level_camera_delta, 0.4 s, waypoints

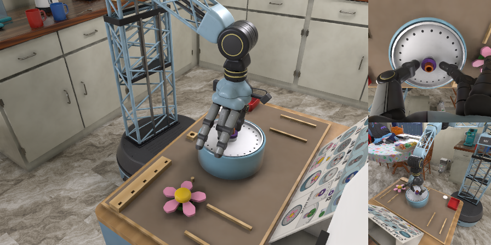R 118 548 723, -2 100 -3, -59 -3 -81, 47, tips 0 -36 176, 30 125 157, 0 34 178, -30 124 157. Camera 666, -2 58 82, 100 4 0

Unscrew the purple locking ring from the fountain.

R500502501500500500497t500502499i500499501m500497500r500500500
